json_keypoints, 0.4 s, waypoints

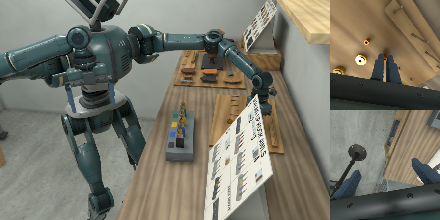R 428 -217 1115, 14 0 -99, 26 97 4, 110. L 565 430 857, 0 0 -100, 96 -28 0, 8. Base. Camera 1252 -540 1565, -71 51 -48, 59 80 -2
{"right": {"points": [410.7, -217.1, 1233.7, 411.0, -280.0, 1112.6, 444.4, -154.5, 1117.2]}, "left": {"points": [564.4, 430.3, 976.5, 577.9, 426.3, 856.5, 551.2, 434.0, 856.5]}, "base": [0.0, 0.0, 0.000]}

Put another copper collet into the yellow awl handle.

{"right": {"points": [410.6, -217.1, 1233.7, 410.9, -280.0, 1112.6, 444.4, -154.5, 1117.2]}, "left": {"points": [564.5, 430.3, 983.5, 574.3, 427.3, 863.5, 554.7, 432.9, 863.5]}, "base": [0.1, 0.0, 0.000]}
